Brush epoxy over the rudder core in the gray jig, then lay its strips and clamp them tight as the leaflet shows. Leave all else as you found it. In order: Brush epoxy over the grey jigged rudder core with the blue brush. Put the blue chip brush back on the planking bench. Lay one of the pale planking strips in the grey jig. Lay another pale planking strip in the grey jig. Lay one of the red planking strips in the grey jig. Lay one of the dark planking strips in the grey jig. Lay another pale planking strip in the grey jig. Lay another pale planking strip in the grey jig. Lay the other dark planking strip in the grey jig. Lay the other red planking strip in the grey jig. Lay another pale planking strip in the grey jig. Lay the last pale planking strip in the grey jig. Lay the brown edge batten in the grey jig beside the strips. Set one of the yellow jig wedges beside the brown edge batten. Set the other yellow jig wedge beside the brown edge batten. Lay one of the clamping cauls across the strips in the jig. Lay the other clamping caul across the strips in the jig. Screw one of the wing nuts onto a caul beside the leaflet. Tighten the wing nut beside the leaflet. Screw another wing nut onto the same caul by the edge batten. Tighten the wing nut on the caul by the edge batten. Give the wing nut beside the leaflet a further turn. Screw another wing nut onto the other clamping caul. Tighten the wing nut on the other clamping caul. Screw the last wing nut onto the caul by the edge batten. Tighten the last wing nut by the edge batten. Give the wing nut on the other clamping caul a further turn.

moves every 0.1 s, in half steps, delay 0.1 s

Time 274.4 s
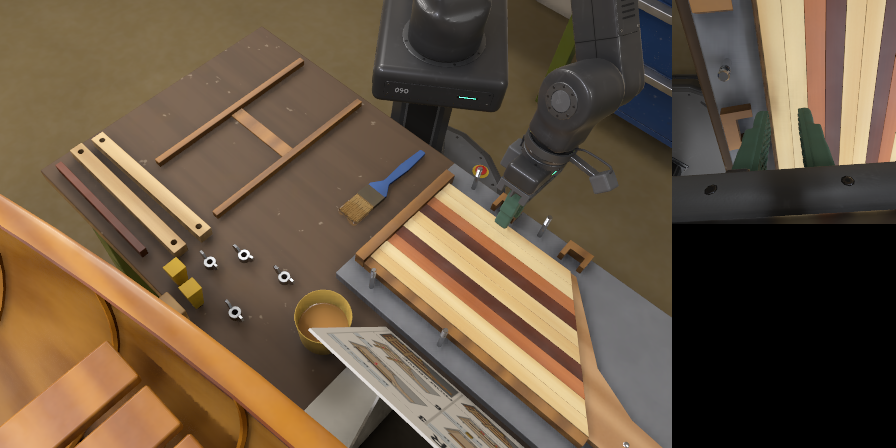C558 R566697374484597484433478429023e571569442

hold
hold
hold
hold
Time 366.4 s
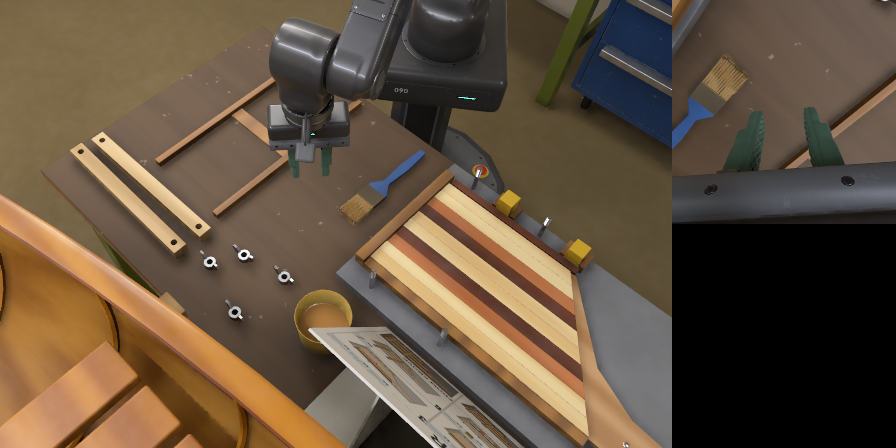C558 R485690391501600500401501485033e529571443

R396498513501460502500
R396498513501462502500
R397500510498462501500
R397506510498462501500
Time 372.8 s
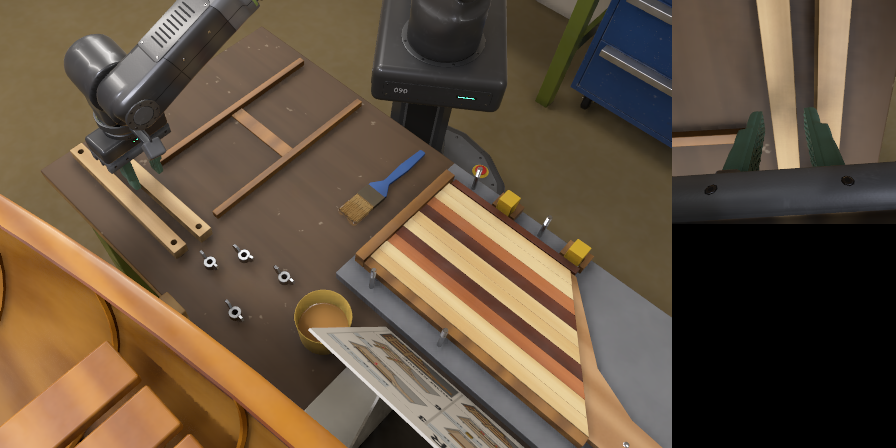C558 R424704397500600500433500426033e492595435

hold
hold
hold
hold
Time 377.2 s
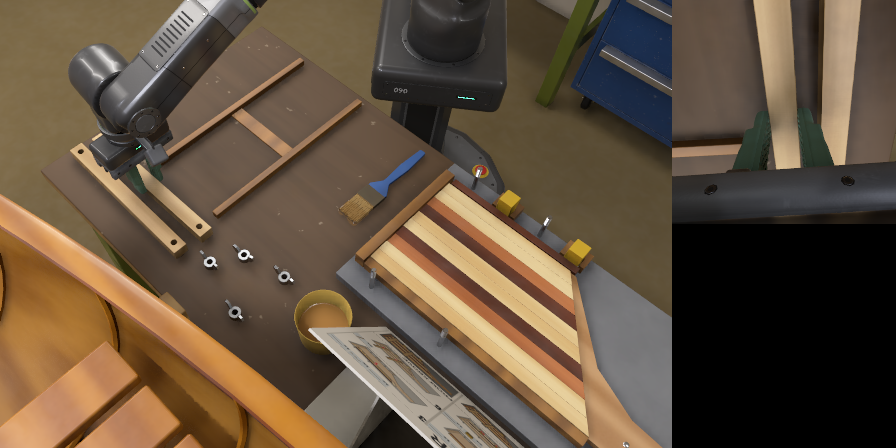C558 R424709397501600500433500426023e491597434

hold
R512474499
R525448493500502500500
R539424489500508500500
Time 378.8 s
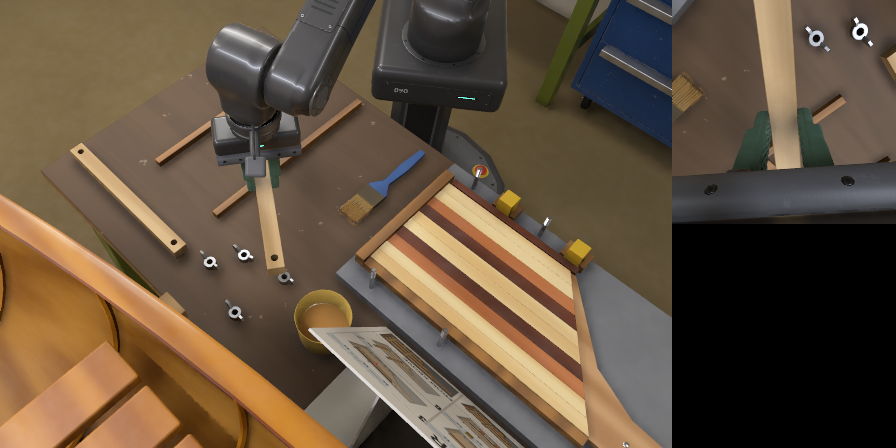C558 R480684378500600500401500488023e530573437

R600498470500536500500
R601498468500536500500
R601498468499536498500
R599498468499536498500
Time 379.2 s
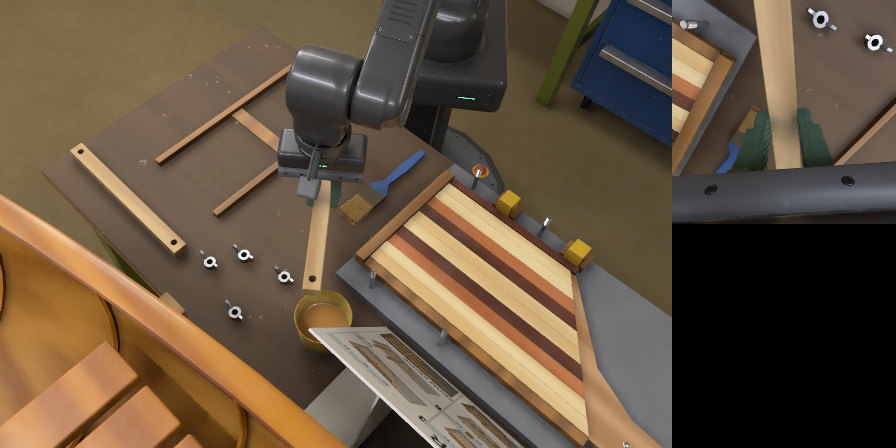C558 R501684370500600500401500515023e540572436

R599498468500536500500
R599498468498536501500
R599498468498536499500
R599498468499536498500
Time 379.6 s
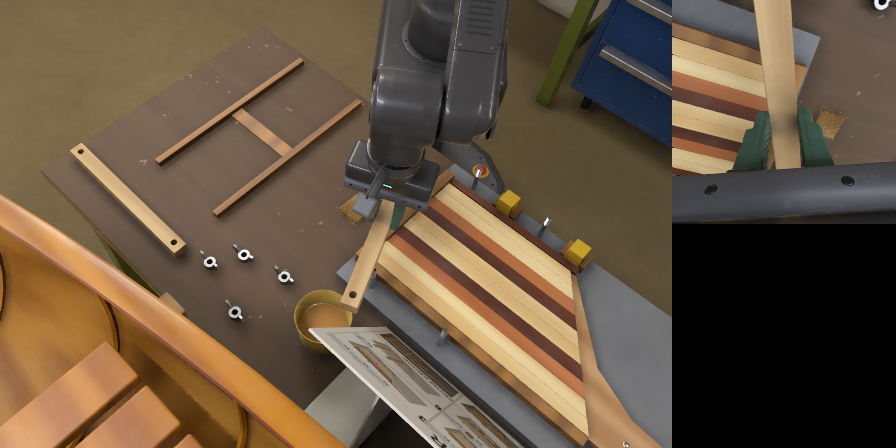C558 R523684363499600500409499542023e549572435

R599498468499536498500
R599498468500536500500
R597500469500532500500
R589508471499520498500
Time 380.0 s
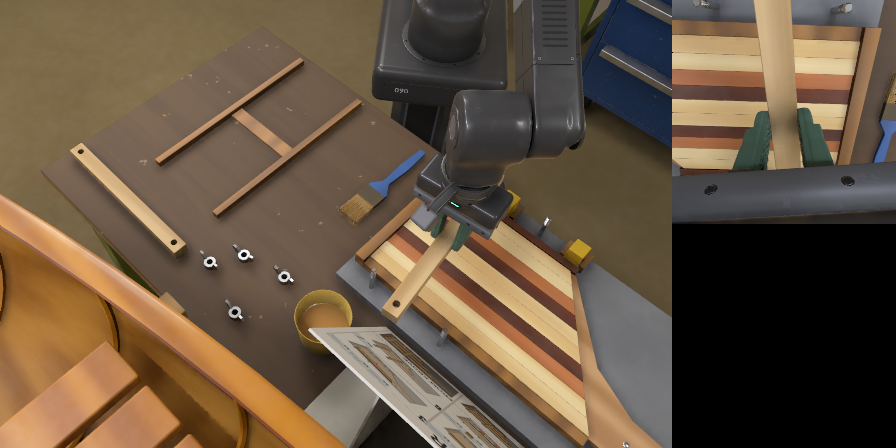C558 R545684356499600500424499565023e559574431

R574516475
R550518484
R529520492
hold
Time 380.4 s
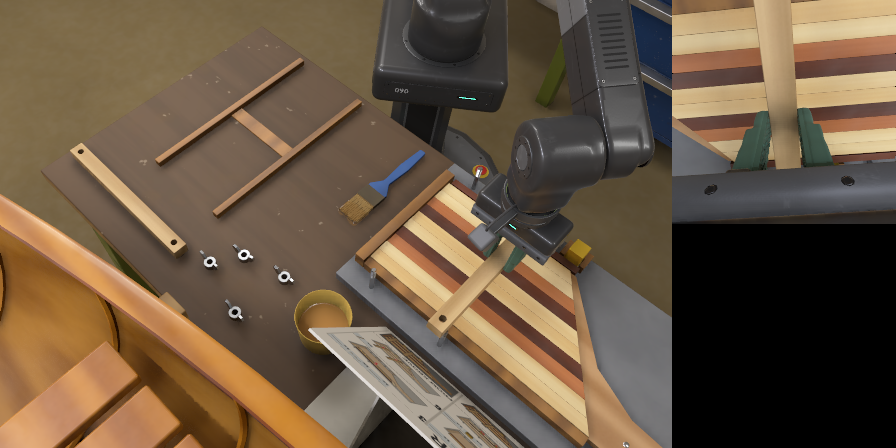C558 R559688351500600500428500569023e564577427

R502502501
hold
hold
hold
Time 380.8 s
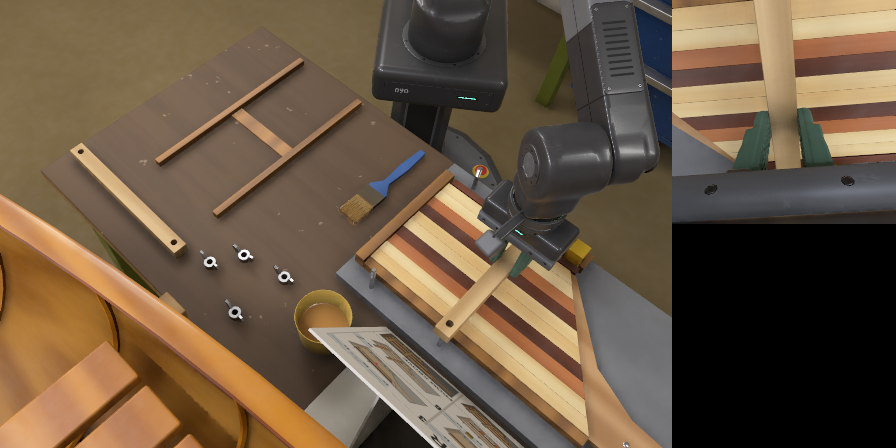C558 R560689350500600500427500569023e564577427

hold
R497498503
R495498504
hold
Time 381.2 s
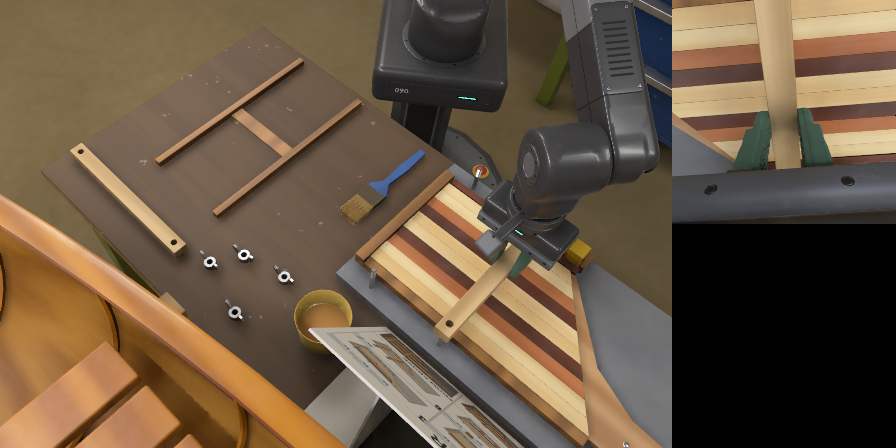C558 R560689351500600500427500569023e564577427

hold
hold
hold
hold
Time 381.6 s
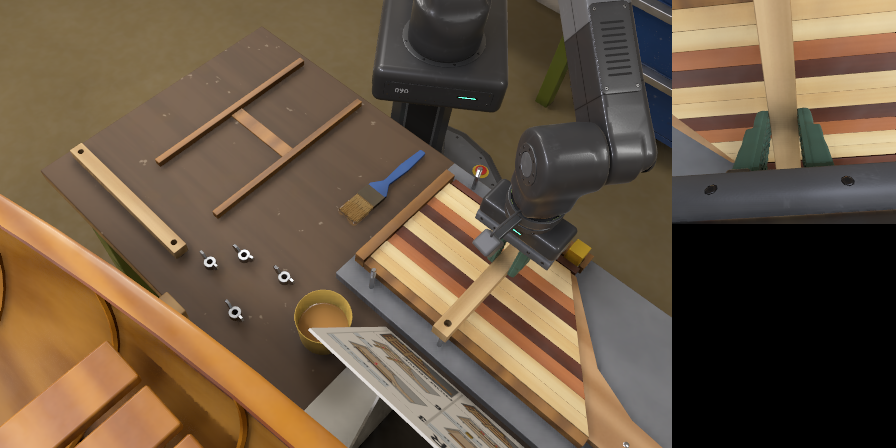C558 R559689351500600500427500569023e564577427

hold
hold
hold
hold
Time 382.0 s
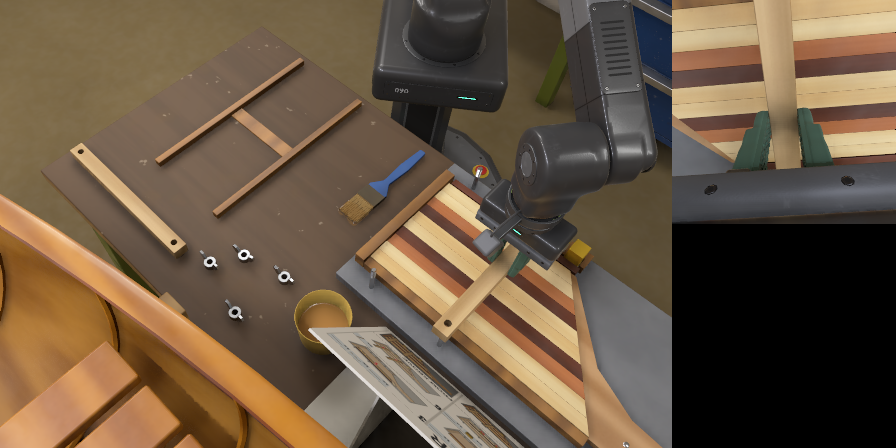C558 R559689351500600500427500569023e564577427

hold
hold
hold
hold
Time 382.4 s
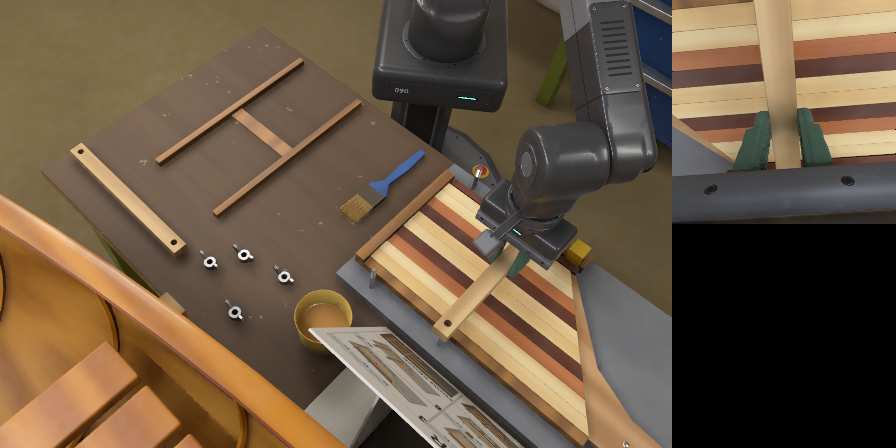C558 R559689351500600500427500569023e564577427

hold
hold
hold
hold
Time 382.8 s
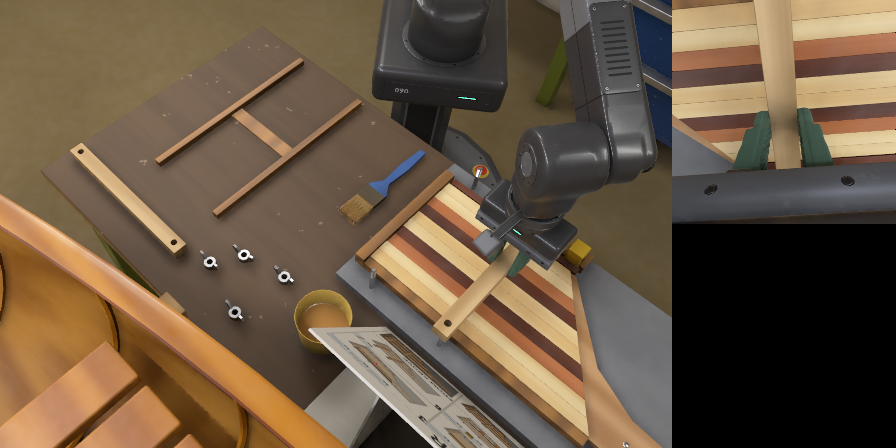C558 R559689351500600500427500569023e564577427

hold
hold
hold
hold
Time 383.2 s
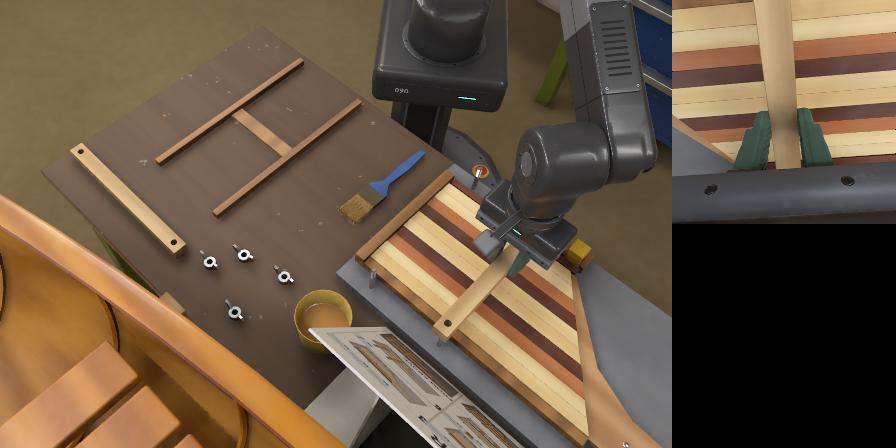C558 R559689351500600500427500569023e564577427

hold
hold
hold
hold
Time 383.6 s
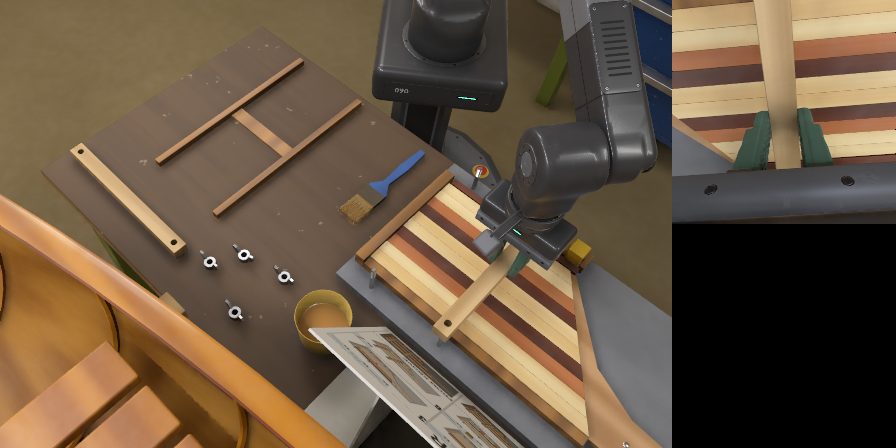C558 R559689351500600500427500569023e564577427

hold
hold
hold
hold
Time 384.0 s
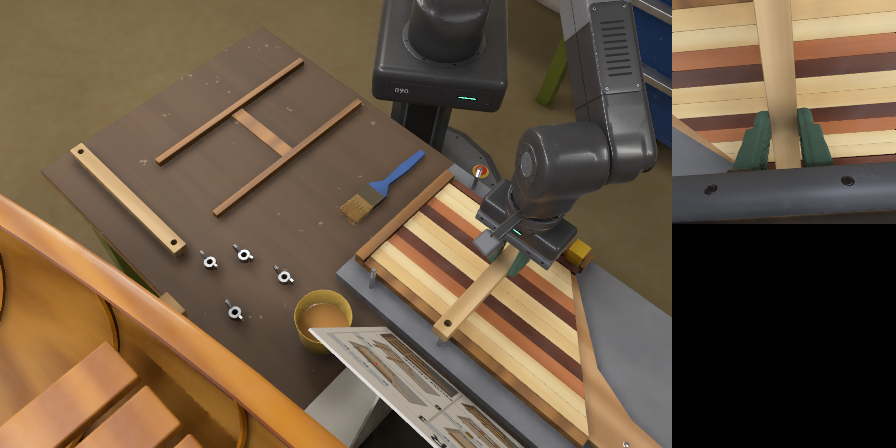C558 R559689351500600500427500569023e564577427

hold
hold
hold
hold
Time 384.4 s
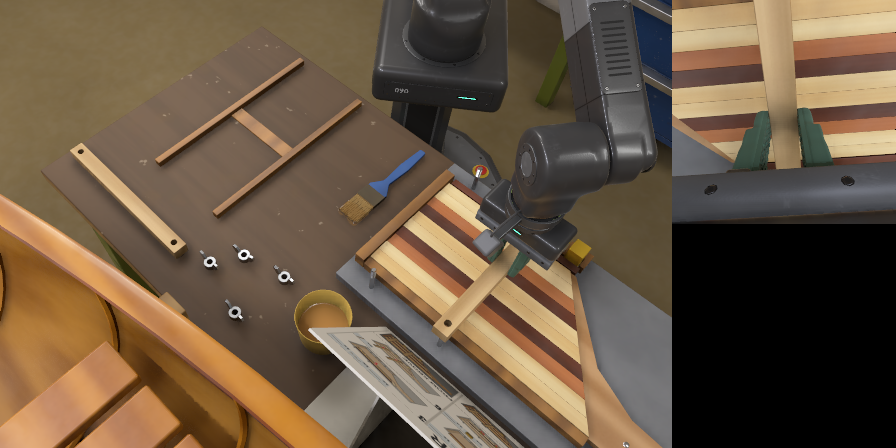C558 R559689351500600500427500569023e564577427

hold
hold
hold
hold
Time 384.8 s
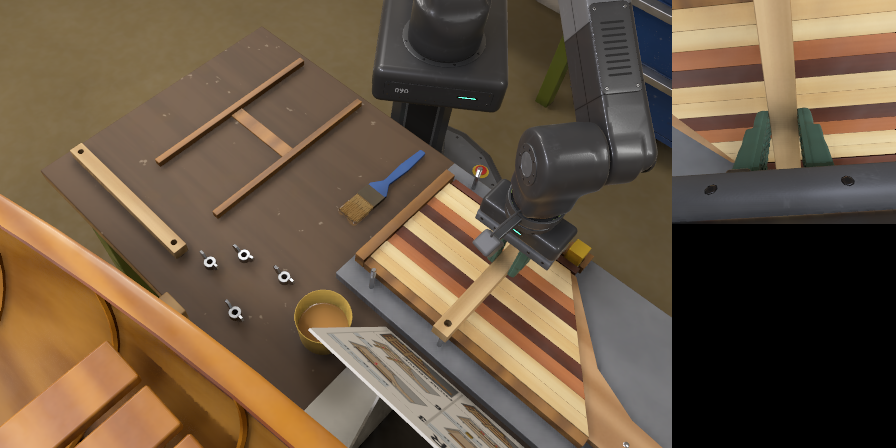C558 R559689351500600500427500569023e564577427

hold
hold
hold
hold
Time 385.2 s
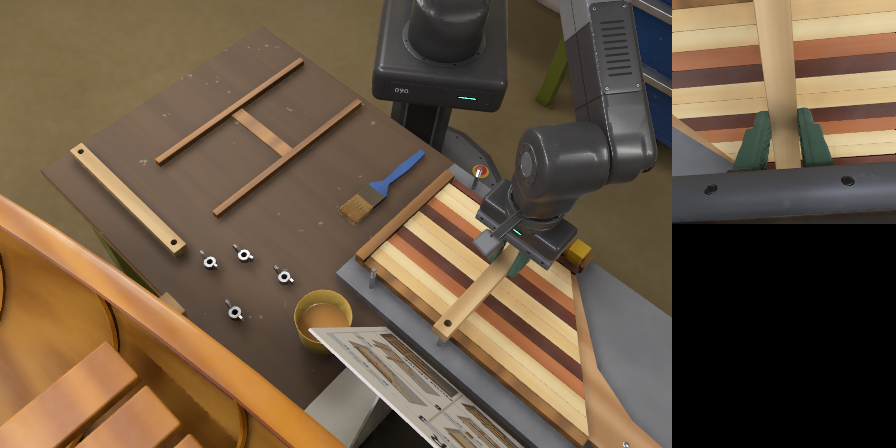C558 R559689351500600500427500569023e564577427

hold
hold
hold
hold
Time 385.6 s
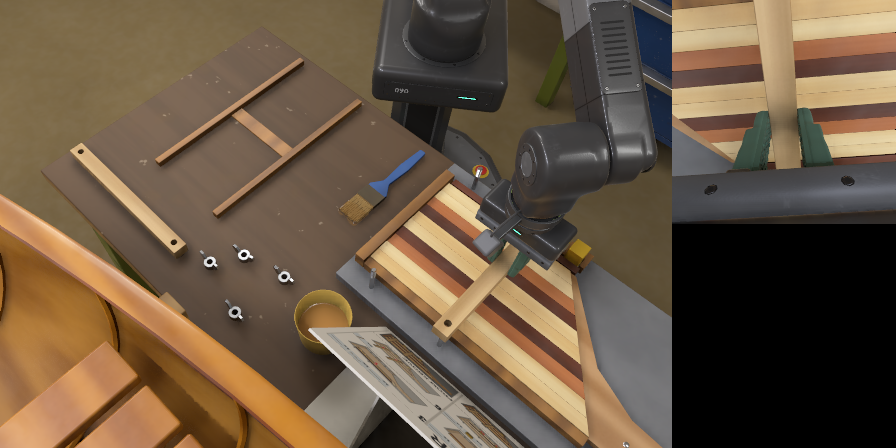C558 R559689351500600500427500569023e564577427

hold
hold
hold
hold
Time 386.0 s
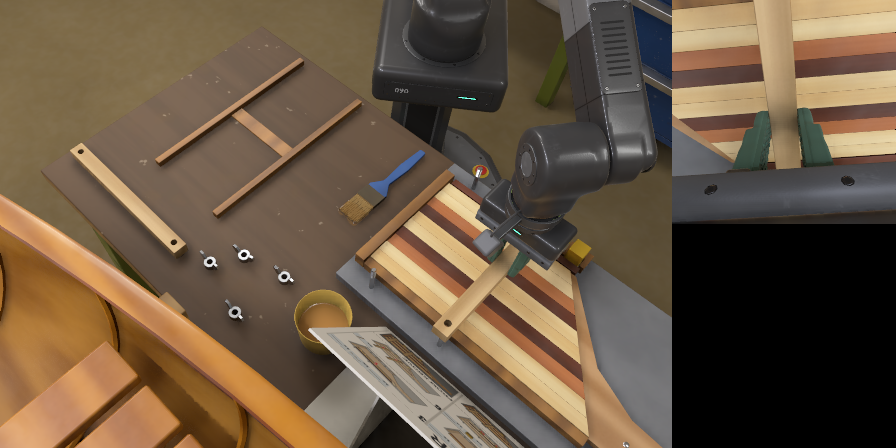C558 R559689351500600500427500569023e564577427

hold
hold
hold
hold
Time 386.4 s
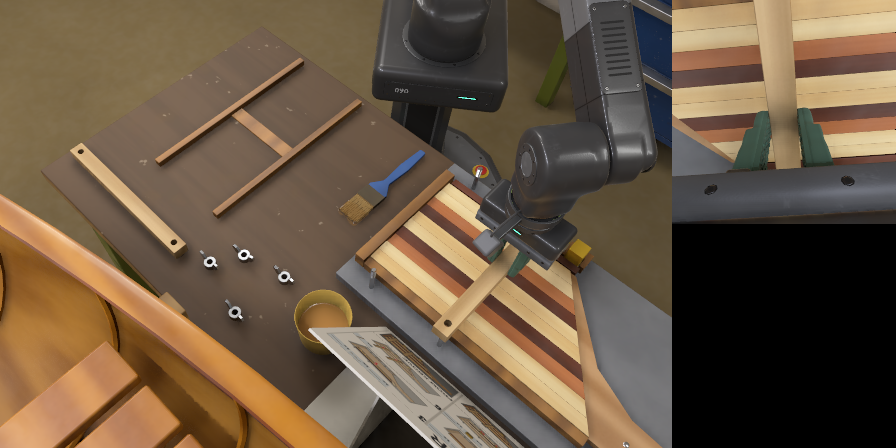C558 R559689351500600500427500569023e564577427

hold
hold
hold
hold
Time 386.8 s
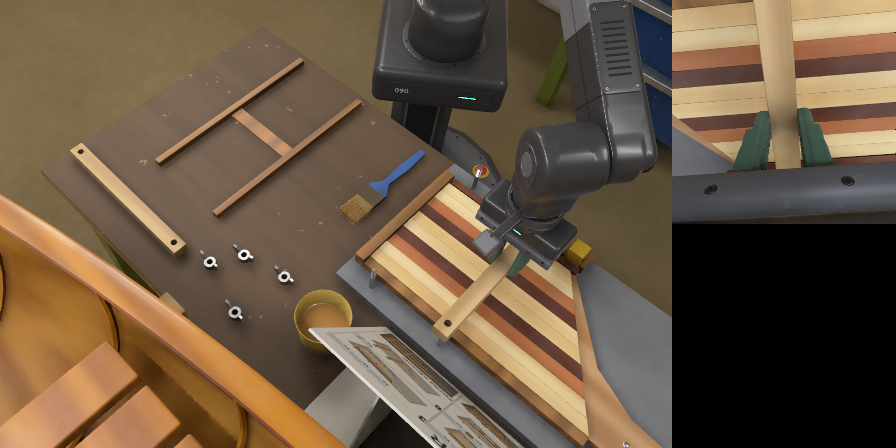C558 R559689351500600500427500569023e564577427

hold
hold
hold
hold
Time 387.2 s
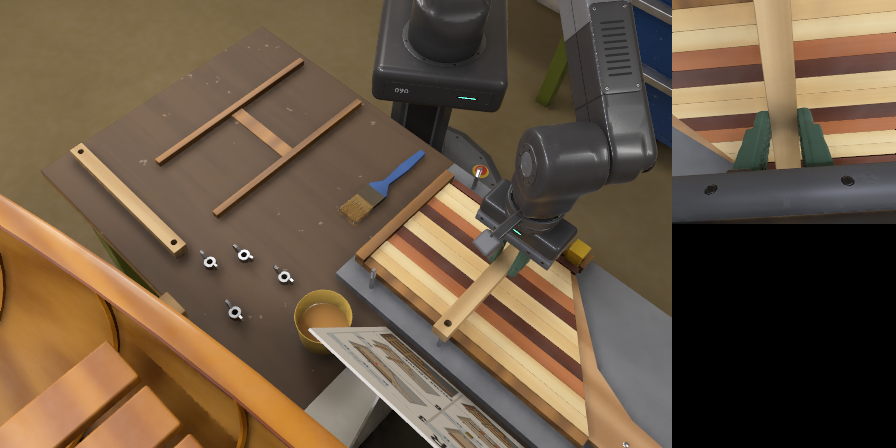C558 R559689351500600500427500569023e564577427

hold
hold
hold
hold
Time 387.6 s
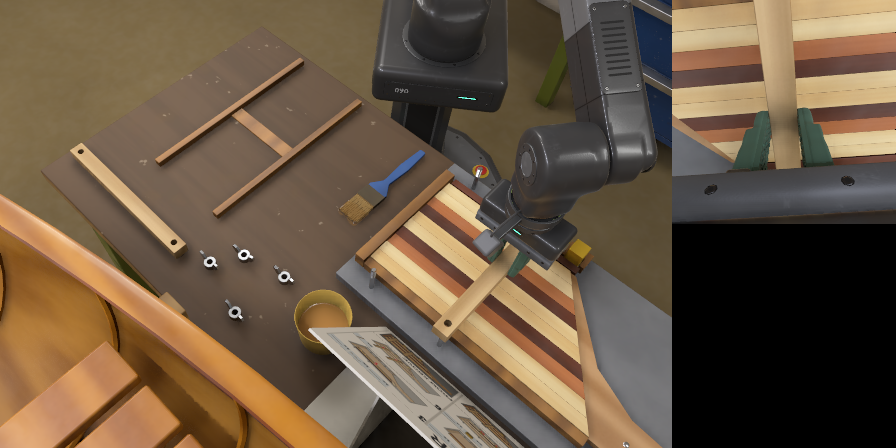C558 R559689351500600500427500569023e564577427

hold
hold
hold
hold
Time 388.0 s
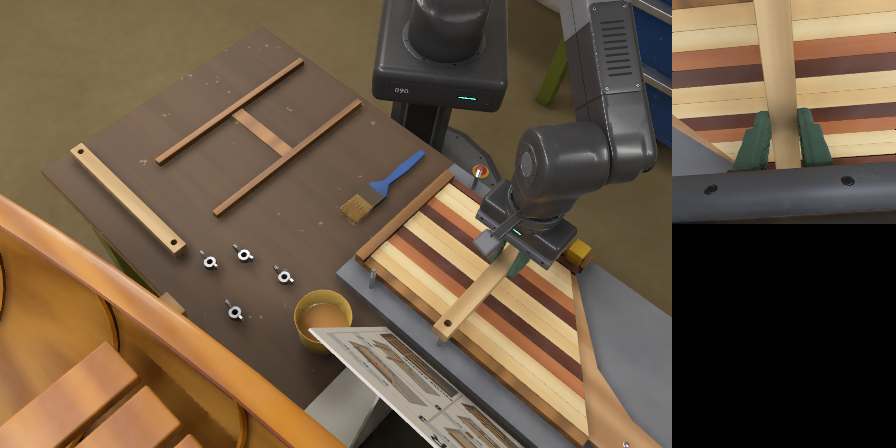C558 R559689351500600500427500569023e564577427

hold
hold
hold
R501502502
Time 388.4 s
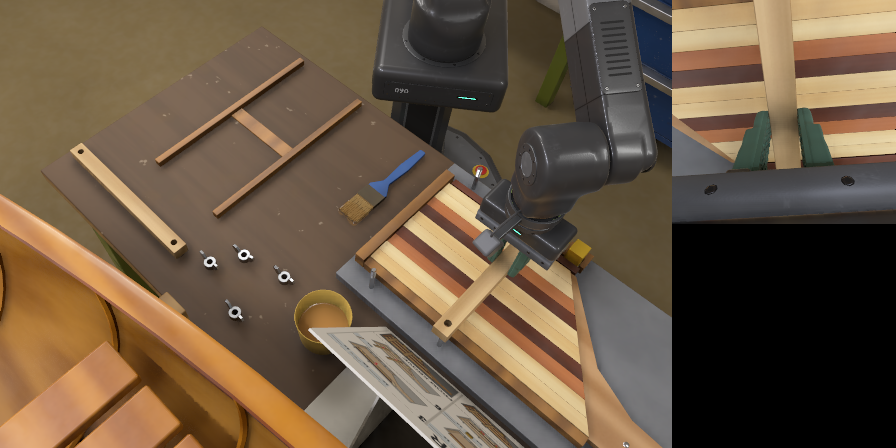C558 R559689351500600500427500569023e564577427

R501506502499500502500
R501510502
R501510502
R499510502
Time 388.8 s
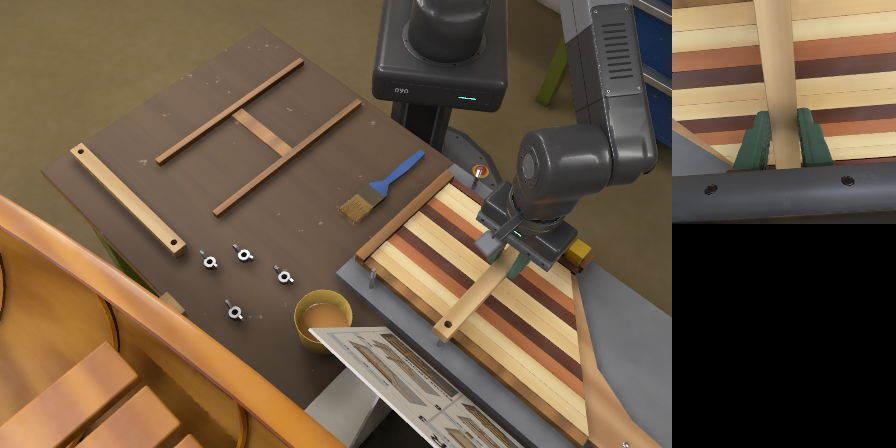C558 R560691351499600500427500569023e565578426

R499508502
hold
hold
hold
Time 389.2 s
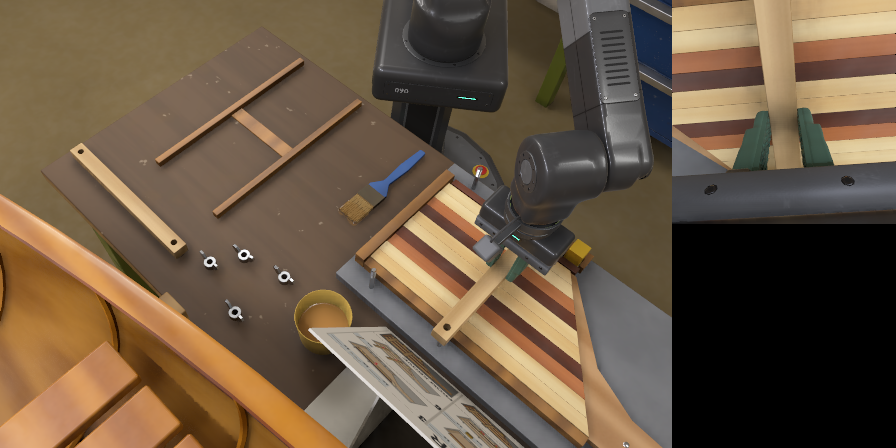C558 R560692351499600500427500569023e565578425

hold
hold
hold
hold
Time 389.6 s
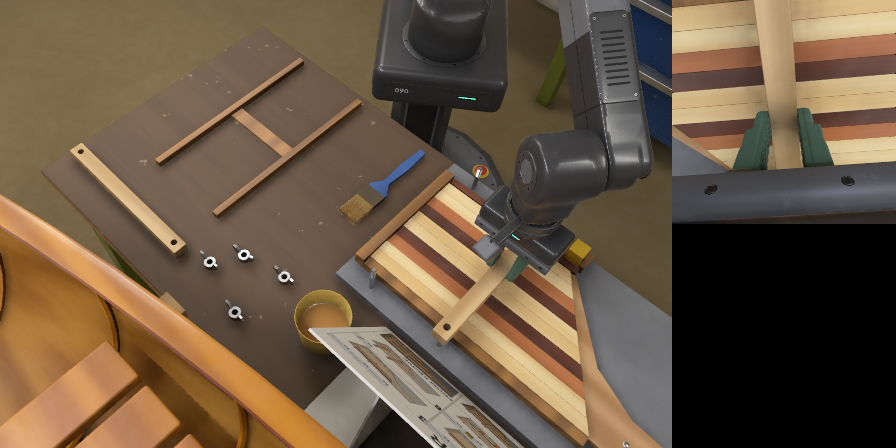C558 R560692351499600500427500569023e565578425

hold
hold
hold
hold
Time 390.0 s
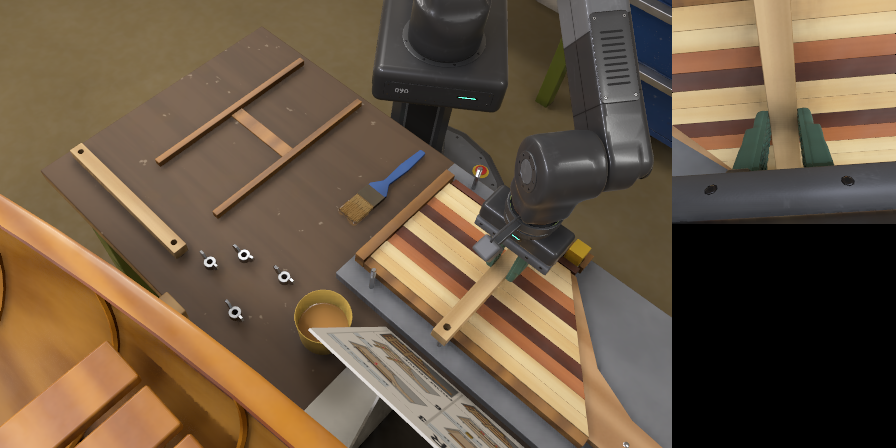C558 R560692351499600500427500569023e565578425

hold
hold
hold
hold
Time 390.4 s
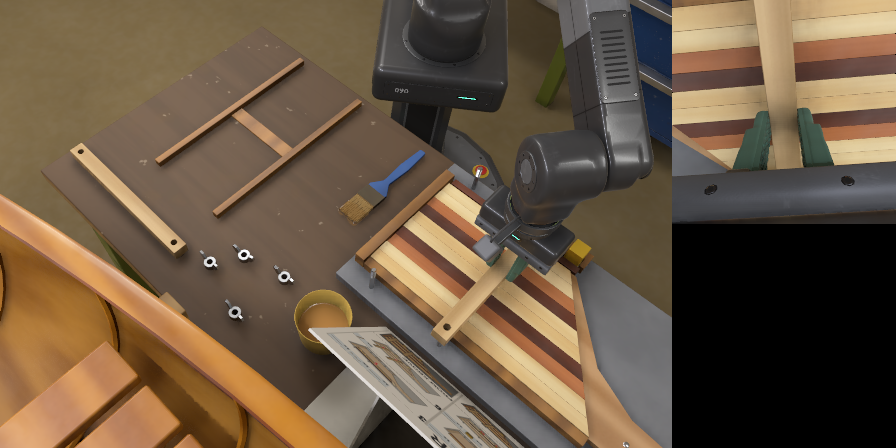C558 R560692351499600500427500569023e565578425

hold
hold
hold
hold
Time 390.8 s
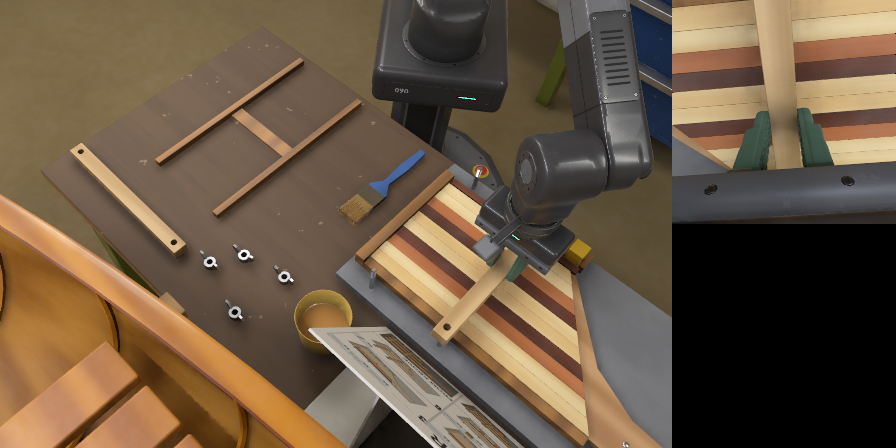C558 R560692351499600500427500569023e565578425

hold
hold
hold
hold
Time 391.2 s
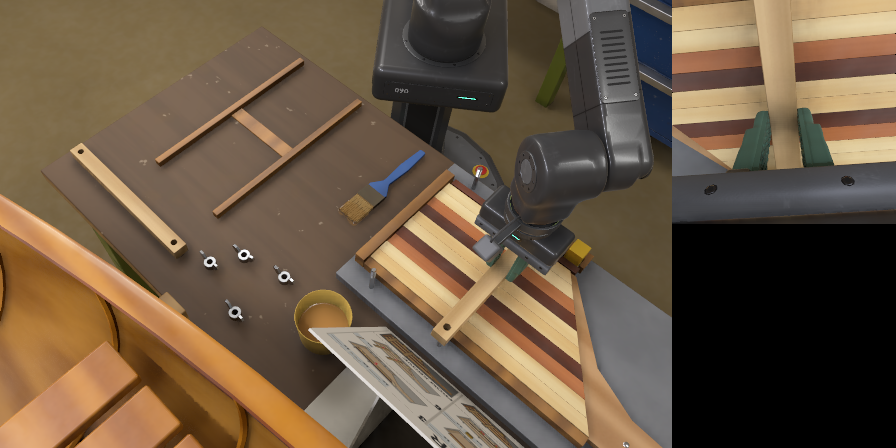C558 R560692351499600500427500569023e565578425

hold
hold
hold
hold
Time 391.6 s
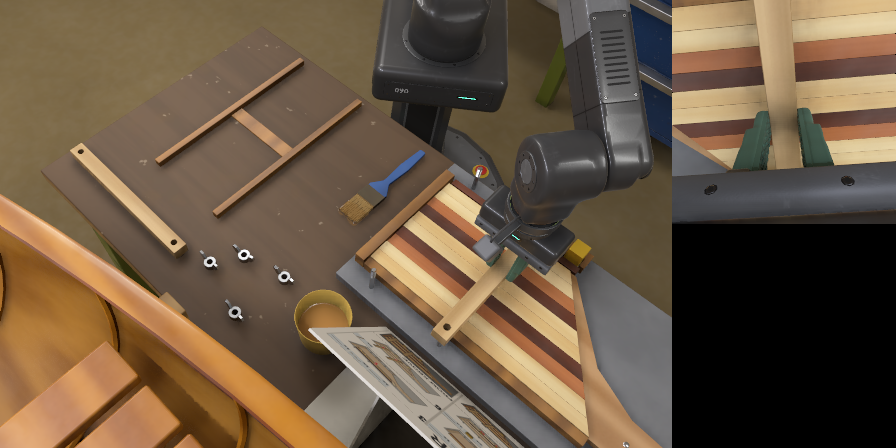C558 R560692351499600500427500569023e565578425

hold
hold
hold
hold
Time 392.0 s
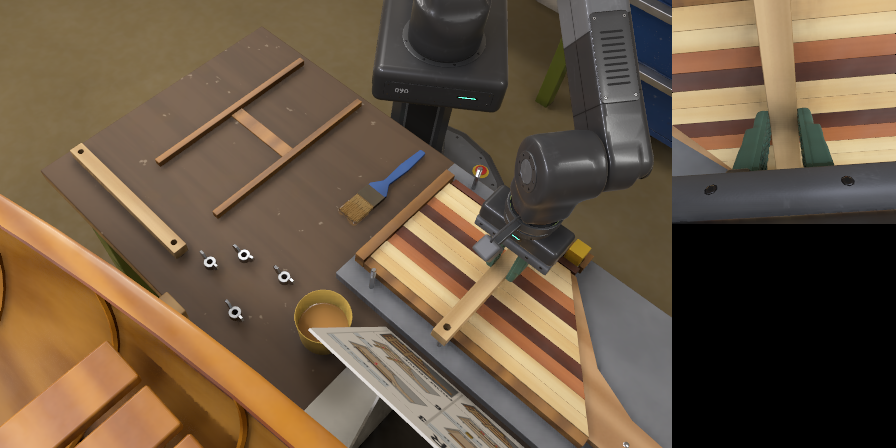C558 R560692351499600500427500569023e565578425

hold
hold
hold
hold
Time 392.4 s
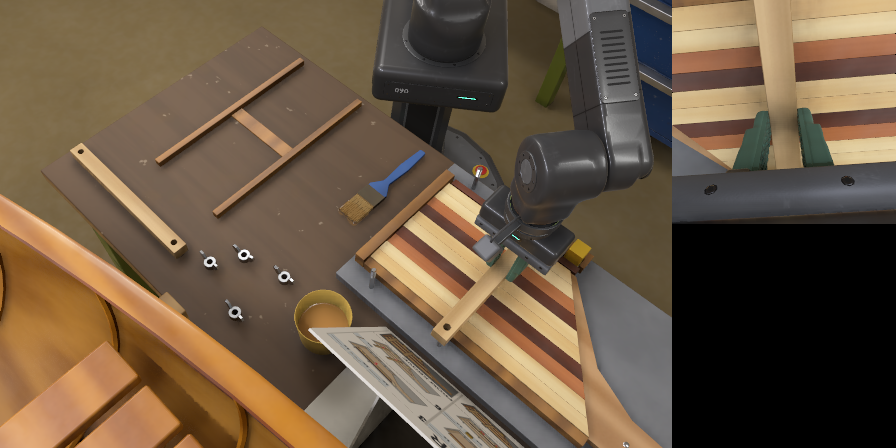C558 R560692351499600500427500569023e565578425

hold
hold
hold
hold
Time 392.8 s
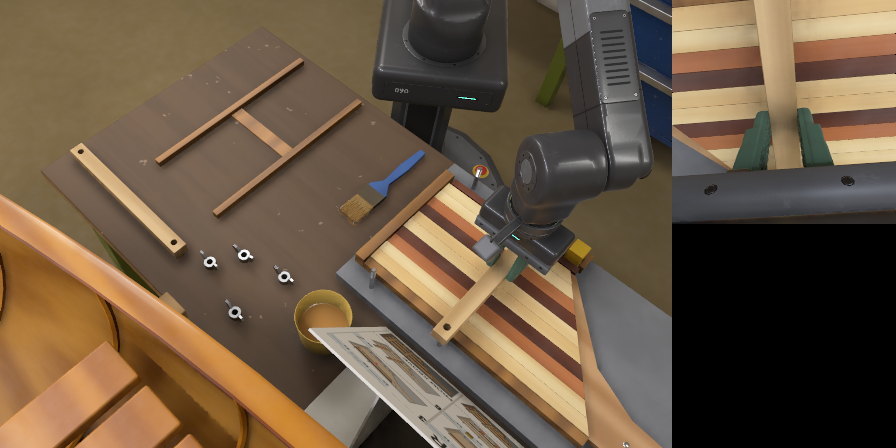C558 R560692351499600500427500569023e565578425

hold
hold
hold
hold
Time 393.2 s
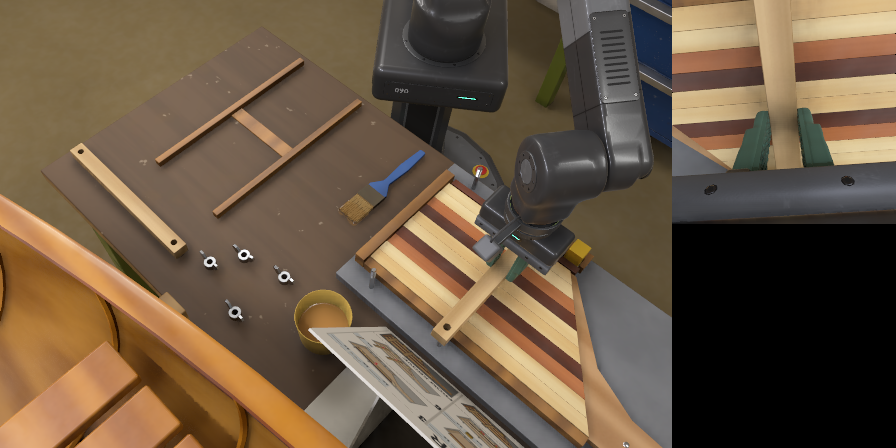C558 R560692351499600500427500569023e565578425

hold
hold
hold
hold
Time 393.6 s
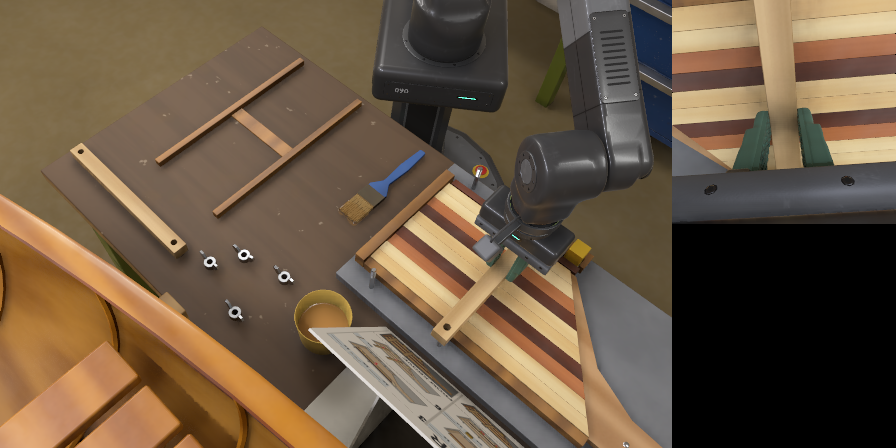C558 R560692351499600500427500569023e565578425

hold
hold
hold
hold
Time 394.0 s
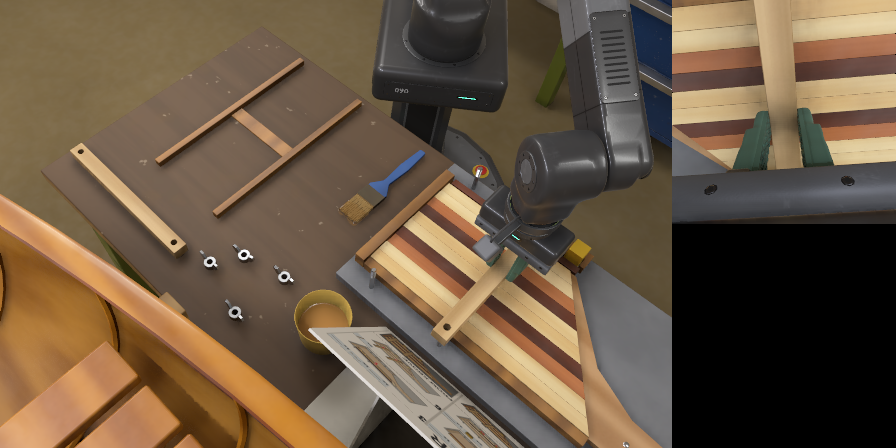C558 R560692351499600500427500569023e565578425

hold
hold
hold
hold
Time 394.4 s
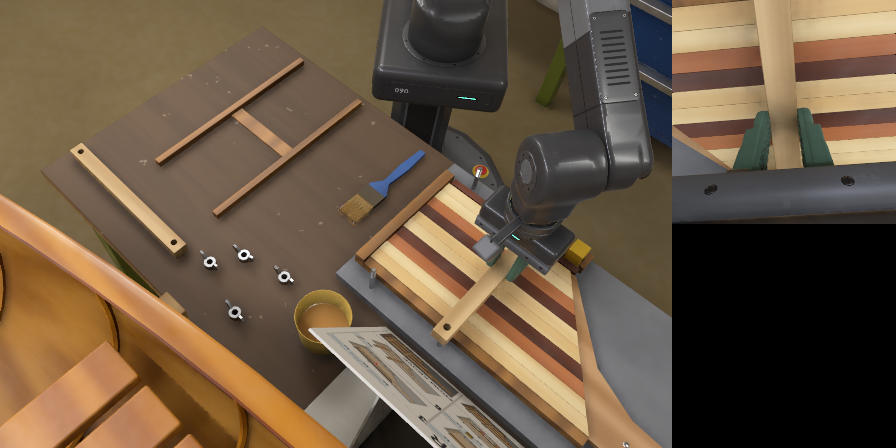C558 R560692351499600500427500569023e565578425

hold
hold
hold
hold
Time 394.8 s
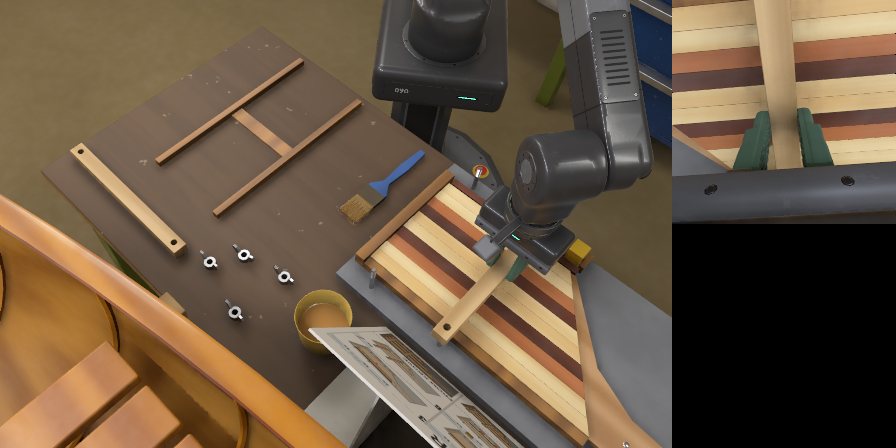C558 R560692351499600500427500569023e565578425

hold
hold
hold
hold
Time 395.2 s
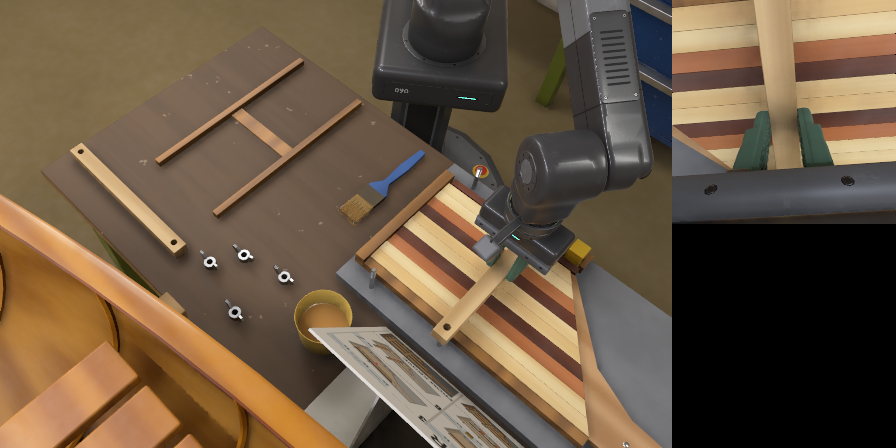C558 R560692351499600500427500569023e565578425

hold
hold
hold
R501510502
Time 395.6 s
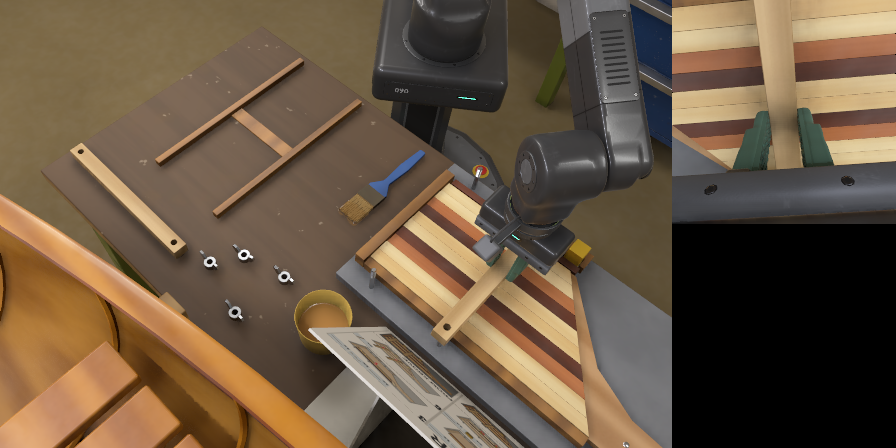C558 R560692351499600500427500569023e565578425

R501524502
R499528502
R499526502
R499516502
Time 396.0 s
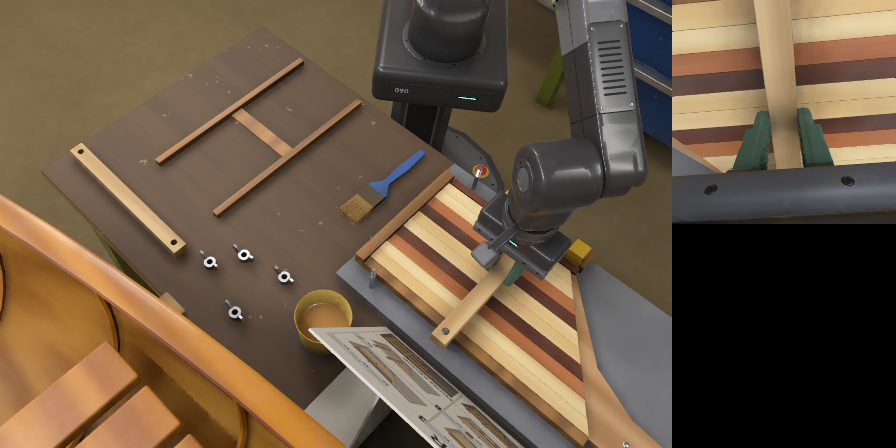C558 R560697351499600500427500569023e565580422

R501508502499500498515
R501502502499500498509
R499500502500500500500
hold
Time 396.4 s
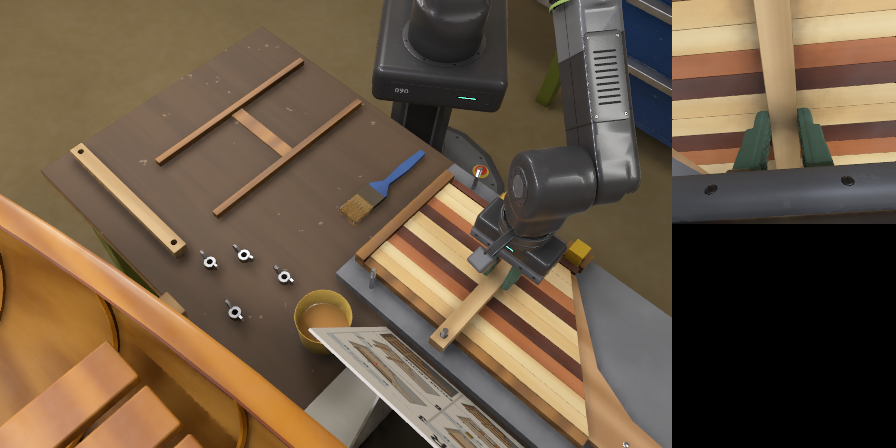C558 R560699351500600500427500569026e565581422

hold
hold
R501496502
R501482502
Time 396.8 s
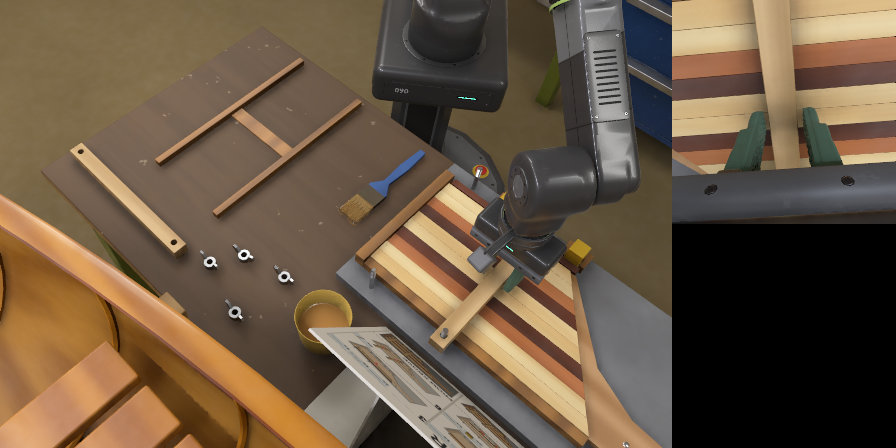C558 R560699351500600500427500569032e565581422

R499468502
R499474502
hold
hold
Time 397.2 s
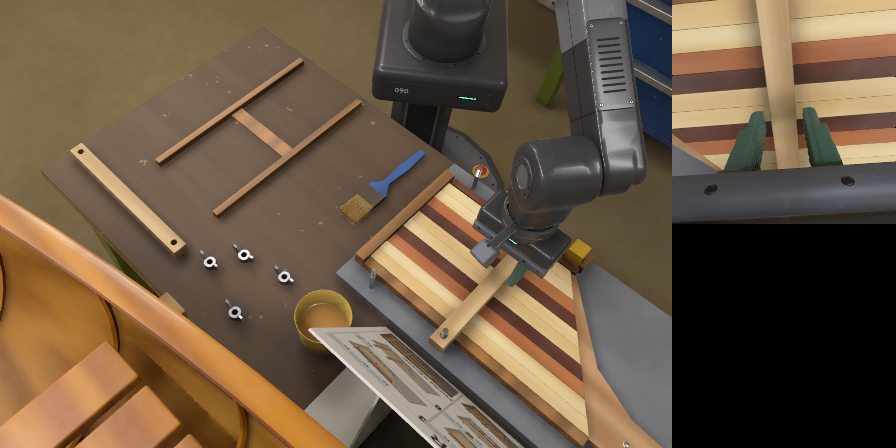C558 R560695351500600500427500569032e565579424

hold
hold
hold
hold
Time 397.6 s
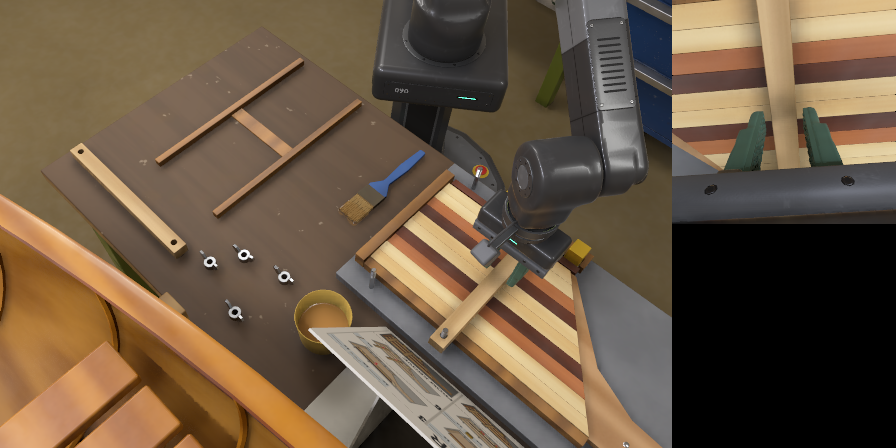C558 R560695351500600500427500569032e565579424

hold
hold
hold
hold
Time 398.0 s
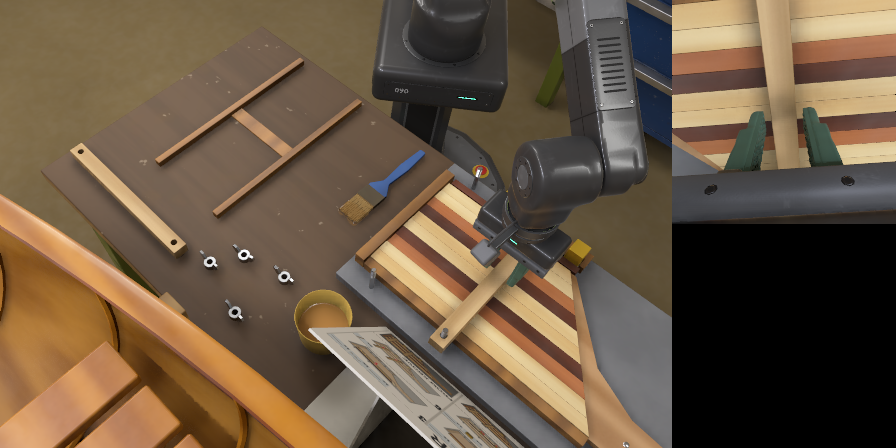C558 R560695351500600500427500569032e565579424

hold
hold
hold
hold
